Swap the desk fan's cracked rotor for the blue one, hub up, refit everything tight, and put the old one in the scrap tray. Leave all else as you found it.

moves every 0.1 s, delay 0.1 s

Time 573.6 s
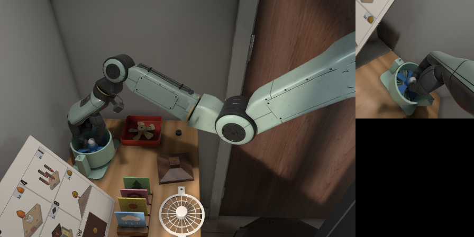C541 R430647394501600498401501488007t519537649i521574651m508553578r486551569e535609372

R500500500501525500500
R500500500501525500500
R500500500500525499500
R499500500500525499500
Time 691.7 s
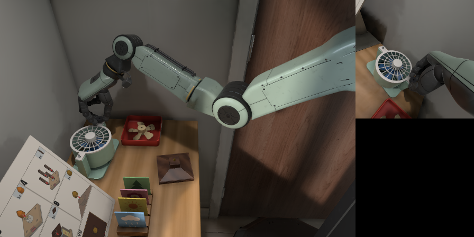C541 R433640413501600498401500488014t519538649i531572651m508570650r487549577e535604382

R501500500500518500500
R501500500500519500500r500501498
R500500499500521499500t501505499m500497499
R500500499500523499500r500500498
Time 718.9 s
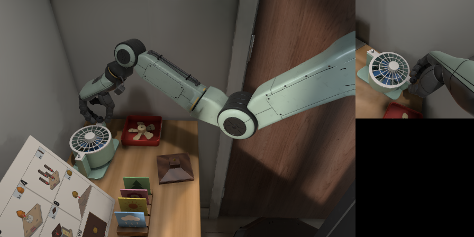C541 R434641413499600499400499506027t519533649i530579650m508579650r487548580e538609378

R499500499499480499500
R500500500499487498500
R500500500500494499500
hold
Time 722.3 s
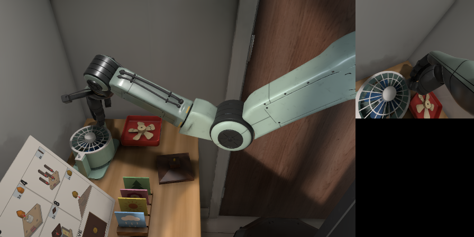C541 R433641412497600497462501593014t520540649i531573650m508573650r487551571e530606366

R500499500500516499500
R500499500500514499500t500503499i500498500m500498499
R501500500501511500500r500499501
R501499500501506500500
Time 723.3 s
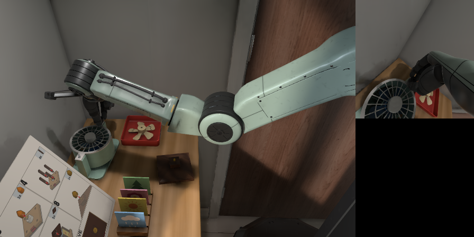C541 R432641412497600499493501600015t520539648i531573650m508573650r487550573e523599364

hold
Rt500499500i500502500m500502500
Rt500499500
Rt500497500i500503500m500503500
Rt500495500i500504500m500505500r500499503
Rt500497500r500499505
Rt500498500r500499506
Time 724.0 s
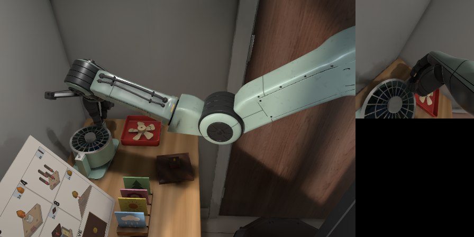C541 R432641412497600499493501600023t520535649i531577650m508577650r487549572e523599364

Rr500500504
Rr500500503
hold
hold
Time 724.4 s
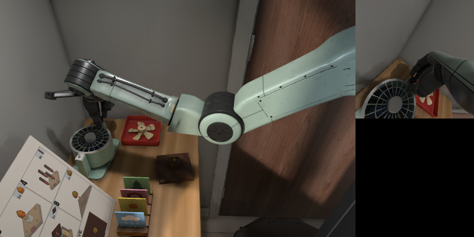C541 R432641412497600499493501600027t519533649i531579650m508579650r487549579e523599364

R500500500500493500500
R500500500500485500500
R501500500500479500500
R501500500500475500500
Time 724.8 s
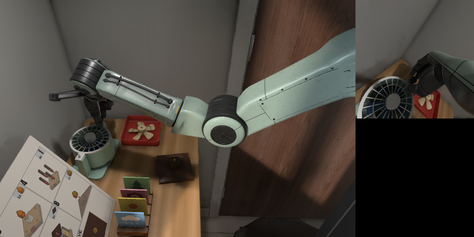C541 R432641412497600499477501597027t520533649i531579650m508579650r487548579e525602364

R500500500500472501500
R500500500500469501500
R500500500500467500500
R500499501500466501500
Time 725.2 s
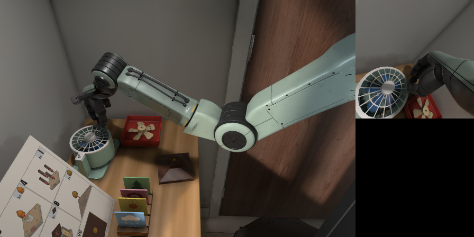C541 R433641412498600498437500578027t520533649i531579650m508579650r487549579e533609367

R500499501500466501500
R500499501500467501500
R500500501500467501500
R500500501500468500500
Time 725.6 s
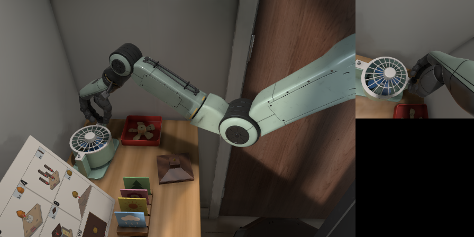C541 R433640412499600499407499536027t520533649i531579650m508579650r487549579e538611373

R500499501500470500500
R500499501499473500500
R500499501499478499500
R500499501499483499500
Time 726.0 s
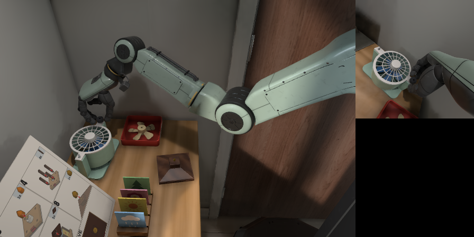C541 R434640413500600499400500493027t520533649i531579650m508579650r487549579e536607380

R500500501499490499500
R500500500
hold
R500500499500500500500
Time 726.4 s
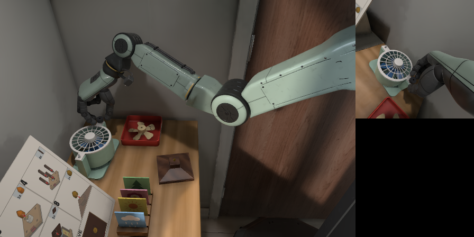C541 R434640413501600499402501480027t520533649i531579650m508579650r487549579e534603384

R500500500t500501500i500498500m500497500
Rt500505500i500494500m500494500
Rm500494500
Rt500504500i500494500m500494499
Rt500504500i500494500m500494499
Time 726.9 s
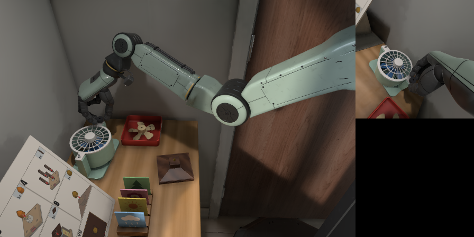C541 R434640413501600499402501480018t520537649i531574650m508574650r487549579e534603384

Rt499500500i499498500m500498500
Rt500504499i499498499m500498499r500500499
Rt500505498i499498498r500500496
hold
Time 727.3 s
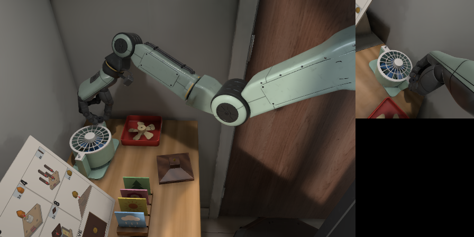C541 R433640413501600499402501480015t520538649i531572651m509572650r487549579e534603384

Rm499497499r500500496
Rr500500497
Rr500501497
Rm500498499
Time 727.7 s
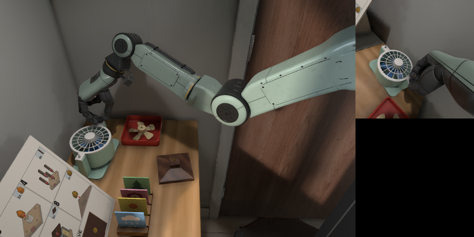C541 R434640413501600499402501480015t520539648i531573650m508572650r487549574e534603384

hold
R500499500500504500500r499501499
R501499500500509500500
R501499499500513500500
R500499499500515500500
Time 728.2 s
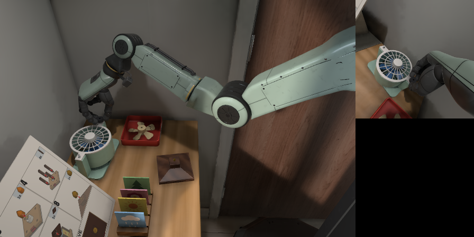C541 R434640413501600498401501487014t519539648i531573650m508572650r486550572e535604382

R500500500500518500500t501502500
R500500500501520500500t502503500
R500500500501521500500
R500499500500522500500
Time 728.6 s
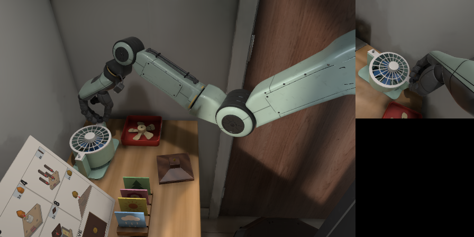C541 R433640413501600498401501514014t519539648i531572650m508572650r486550572e537608378

R500500499500524500500
R500500499500525499500
R500499499500525499500
R500500500501525500500
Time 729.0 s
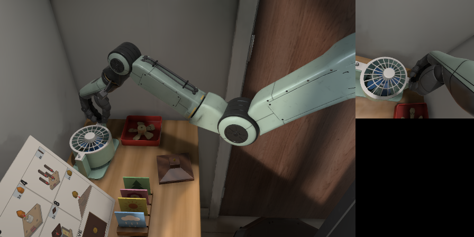C541 R433640413500600497413501548014t519539649i531572650m508572650r486550572e537610372

R500500500501525500500
R500500499500525500500
R500500500500525500500
R500500500500524499500
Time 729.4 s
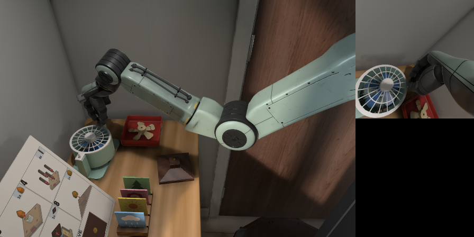C541 R433640412499600497438501578014t520539649i531572650m508572650r486550572e533609368

R500499500500522499500
R500500500500520500500
R500500500500518500500
R500499499500517500500
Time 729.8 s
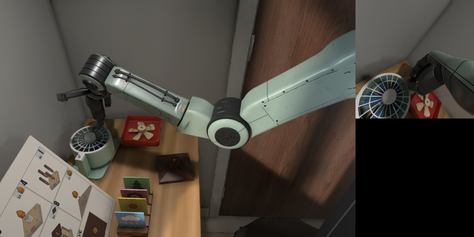C541 R433640412498600497468502595014t520538649i531572650m508571650r486550572e528604366

R500499500500515500500t500503499m500499500
R500500500500511499500
R500499500500506499500
Rr500499501
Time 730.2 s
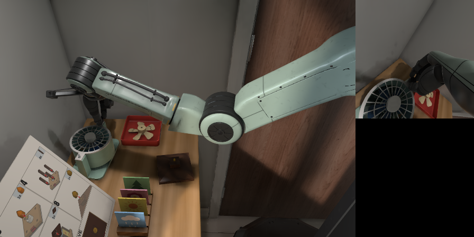C541 R432640412497600498490502599014t519538649i531572650m508572650r486550572e523599365

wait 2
Rt500502500i500499500m500500499
Rt500501500i500499500m500499500r500501499
Rt500499500i500501500m500501500
hold
Rt500499500i500502500m500502500
Rt500499500m500502500
Rt500496500i500505500m500505500
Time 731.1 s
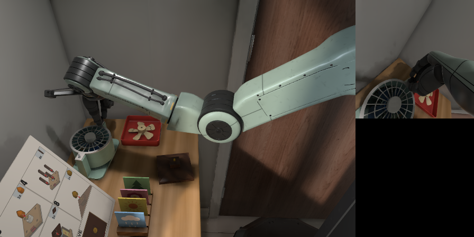C541 R432640412498600498492502600017t519537649i531574650m508573650r486550572e522599365

Rt500496500i500504500
Rm500505500r500499503
Rt501499500i500501500r500498505
Rr500499506
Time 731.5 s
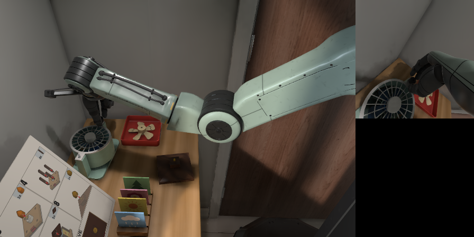C541 R432640412498600498492502600026t519533649i531578650m508578650r486550572e522599365

Ri500501500r501499505
hold
hold
R500500499500493500500
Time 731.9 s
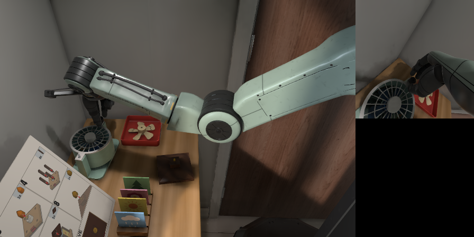C541 R432640412498600498492502600027t520533649i531579650m508580650r487548579e522599365

R500500499501486501500
R501500500501480501500
R500500501500475500500
R500501501500472500500
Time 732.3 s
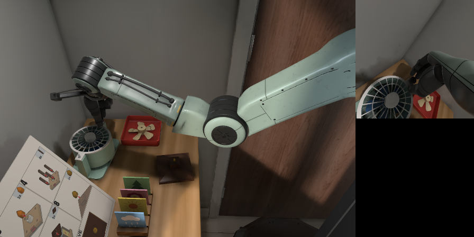C541 R432640412498600498473501596027t520533649i531579650m508580650r487548579e527603365

R500501500500470501500
R501500500500467501500
R501500501499465501500
R500501501499465501500
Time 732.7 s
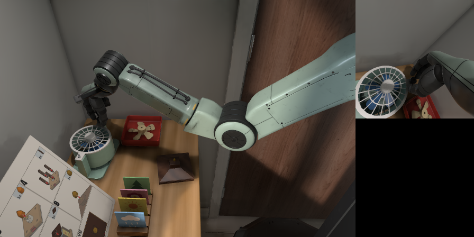C541 R433640412499600498432501573027t520533649i531579650m508580650r487548579e534609368

R499500501499466502500
R500500501499467501500
R500500501500468501500
R499500501500471501500
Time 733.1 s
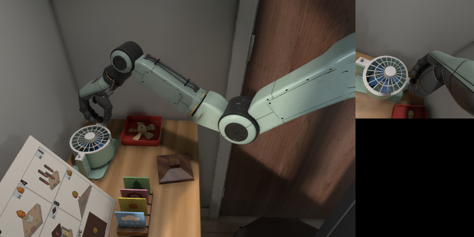C541 R433640413499600497404500529027t520533649i531579650m508580650r487548579e537610375

R500501501499474501500
R500500501500478500500
R500499500501483499500
R500498499500491500500
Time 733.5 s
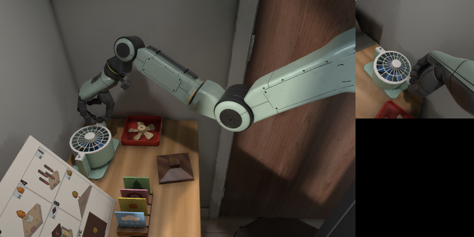C541 R433641413500600498401499489027t520533649i531579650m508580650r487548579e535605382

R500500499
hold
R500500500500500499500
hold
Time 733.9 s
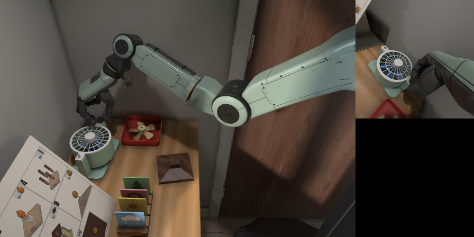C541 R433640413500600498402499481027t520533649i531579650m508580650r487548579e534603383

R500500500500500500500
Rt500502500i499498500m500498500
R501500501t500505500i499495500m500495500
R502500501t500505500
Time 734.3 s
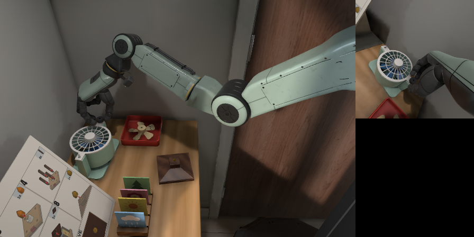C541 R433640413500600498402500480025t520534649i531578650m508579650r487548579e534603383

R502500500t500505500i500495500m500495500
Rt500504500i500495500m500495500
Rt500504500i501500500m500495500
Rt500501499i500498499m500499499
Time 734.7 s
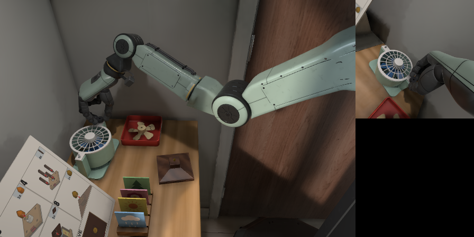C541 R434640413500600498402500480015t520539649i531574650m508573651r487548579e534603383

Rt500505498i499497498m500498498r500501498
Rt500503498i499497499m500499498r500500497
R500500500500501500500t500503499m500498499r500500496
R500500500500505500500r500500497
R501499500500509500500r500501497
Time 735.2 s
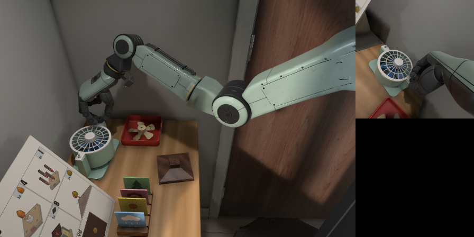C541 R434641413500600498402500482015t520539648i531573650m508573649r487548576e534604383

R501499500500513500500
R500500500500516500500
R500500500500518500500
R500500500500519500500t501503500r499500499
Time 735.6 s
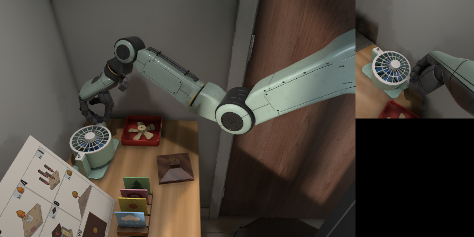C541 R434640413500600498400500504015t519539648i531573650m508573649r487549574e536607380

R500500500501521500500t501504499
R500500500500523499500r500501498
R500500500500524499500
R500500500500525500500
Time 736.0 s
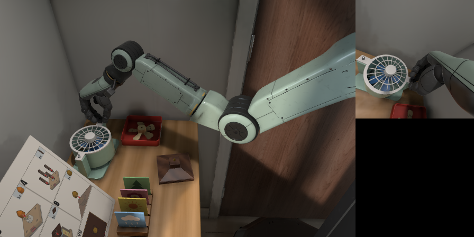C541 R434640413500600497407501537014t520539648i531573650m508573649r486550572e537610375

R500500500500525500500
R500500500500525500500
R500500500500525500500
R500500500500525499500
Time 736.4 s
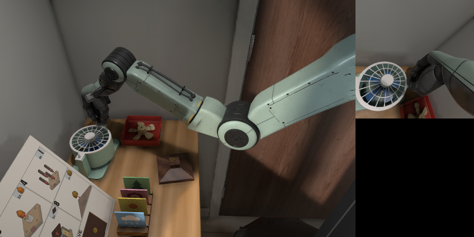C541 R433641412498600497428501569014t520539648i531573650m508572649r487550571e536610370

R500500500500524499500
R500500499500523500500
R500499499500522500500
R500500500500521499500
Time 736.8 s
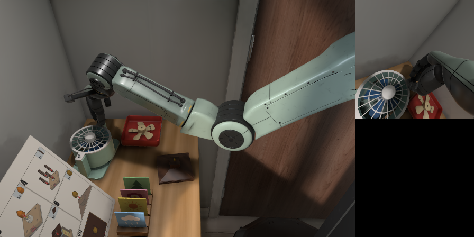C541 R433640412497600497458501591014t520539648i531573650m508572649r487550571e531607366

R500500500500519499500
R500499500500516500500
R500499500500513500500
R501500500500511499500
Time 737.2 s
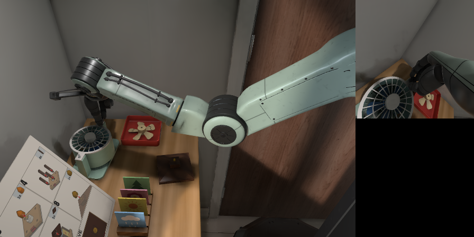C541 R432640412496600498484502599014t520539648i531573650m508572649r487550571e525602365

R500499500500507500500
Rt501503500m501500500
Rr500499501
hold
Rt501503499i500499500r500500501
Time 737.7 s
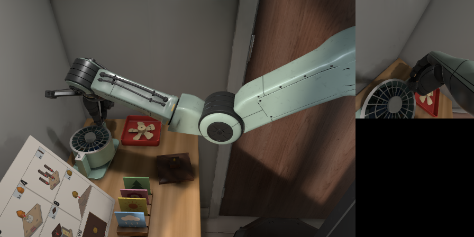C541 R432640412496600498493502600015t520539649i531573650m509573649r487550572e523600364

Rt500501500r500501500
Rt500499500i500501500r500501499
Rm500501500
Rt500499500i500501500
Rt500499500i500501500m500502500
Rt500497500i500503500m500504500
Rt500496500i500504500m500504500
Rm500504500r500499503
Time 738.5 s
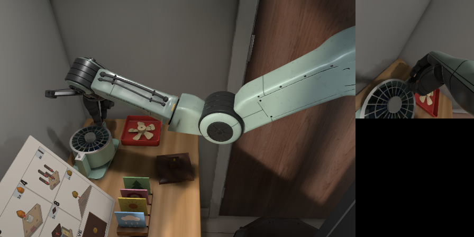C541 R432640412496600498492502600020t519536649i531575650m509575649r487551571e523599364

Ri500502500r500498505
Rr500499506
Rr500499505
Rm499500500
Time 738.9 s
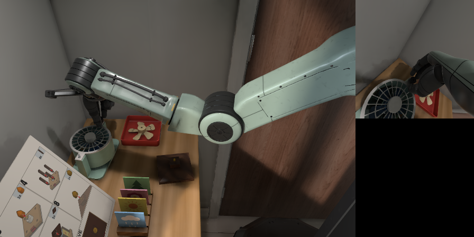C541 R432640412496600498492502600026t519533649i531579650m509579650r487549576e523599364

hold
Rr500500501
R500500500500499500500
R500500500501493500500
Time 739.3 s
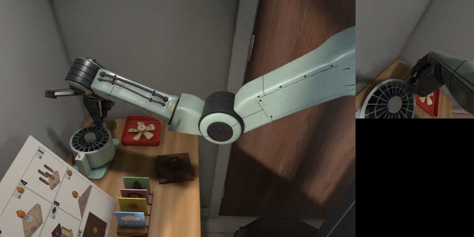C541 R432640412496600498492502600026t519533649i531579650m508579650r487548579e523599364

R501500500501486500500
R501500500500480500500
R500500500500475500500
R500500501501472501500
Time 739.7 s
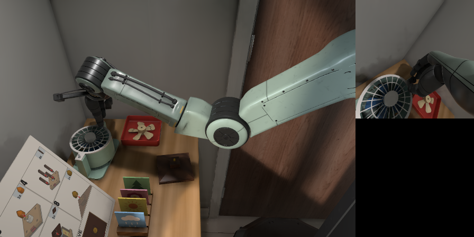C541 R433640412497600498468501595026t519533649i531579650m508579650r487548580e527604365

R500501501501469501500
R501501500500467501500
R501500500500466501500
R500500501500466501500
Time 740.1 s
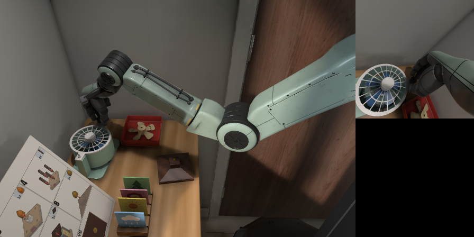C541 R433641412498600498427500569026t520533649i531579650m508579650r487548580e535610368

R500500501500466501500
R501500501500467501500
R501500500500468501500
R500500500499470501500
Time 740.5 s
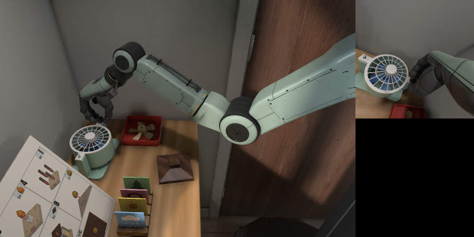C541 R434641413498600499403499524026t520533649i531579650m508579650r487548580e538611375

R499500501499473501500
R500500501500478499500
R500499500501483498500
R500499500501490499500
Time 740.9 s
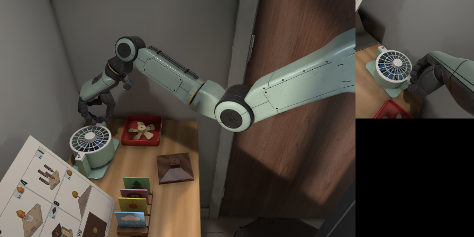C541 R434641413499600499401499486026t520533649i531579650m508579650r487548580e536606381

hold
hold
Rt500502500i500499500m500499500
Rt500505500i500495500m500496500
Rt500505500m500496500
